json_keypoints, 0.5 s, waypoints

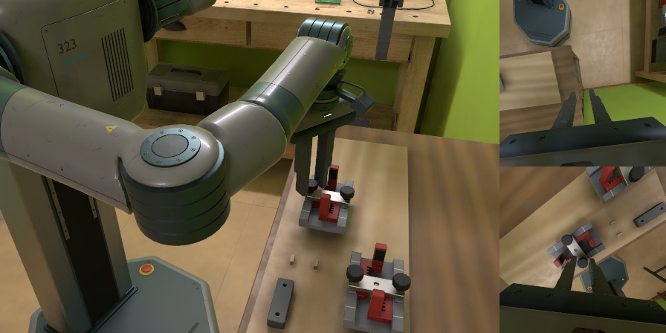R 513 98 85, 0 0 -100, -44 -90 0, 31. L 490 501 187, 0 0 -100, -29 96 0, 33. Base. Camera 767 -527 608, -42 69 -59, 85 52 -1
{"right": {"points": [512.9, 97.7, 204.8, 524.3, 120.8, 84.9, 502.0, 74.9, 84.8]}, "left": {"points": [490.9, 501.3, 306.6, 482.8, 526.1, 186.5, 498.2, 475.6, 186.7]}, "base": [0.0, 0.0, 0.000]}

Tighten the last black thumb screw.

{"right": {"points": [512.4, 96.8, 204.9, 496.5, 116.9, 84.9, 529.4, 77.9, 84.8]}, "left": {"points": [491.0, 501.2, 306.6, 482.9, 525.9, 186.5, 498.3, 475.5, 186.7]}, "base": [0.1, 0.2, 0.000]}
